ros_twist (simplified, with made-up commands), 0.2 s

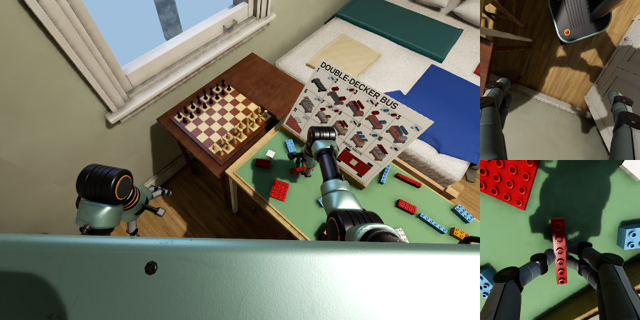R 502 -246 50, 0 0 -100, 99 15 0, 9, tips 0 -13 144, 12 13 146, -12 13 146. L 259 257 241, 0 0 -100, -93 36 0, 126, tips 0 75 145, 12 -74 147, -12 -74 147. Base. Camera 117 2 862, 46 1 -89, 2 -100 0

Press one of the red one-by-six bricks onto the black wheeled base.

right_twist: {linear: {x: -0.113, y: -0.041, z: 0.148}, angular: {x: 0.00, y: -0.01, z: -0.33}}
right_gripper: {position: 0.000}
right_thumb: {thumb_x: 0.000, thumb_y: 0.000, thumb_z: 0.000}
right_index: {index_x: 0.000, index_y: 0.000, index_z: 0.000}
right_middle: {middle_x: 0.000, middle_y: 0.000, middle_z: 0.000}
left_twist: {linear: {x: 0.002, y: 0.000, z: 0.000}, angular: {x: 0.00, y: 0.00, z: 0.00}}
left_gripper: {position: 0.126}
left_thumb: {thumb_x: 0.000, thumb_y: 0.000, thumb_z: 0.000}
left_index: {index_x: 0.000, index_y: 0.000, index_z: 0.000}
left_middle: {middle_x: 0.000, middle_y: 0.000, middle_z: 0.000}
cmd_vel: {linear: {x: 0.000, y: 0.000}, angular: {z: 0.00}}
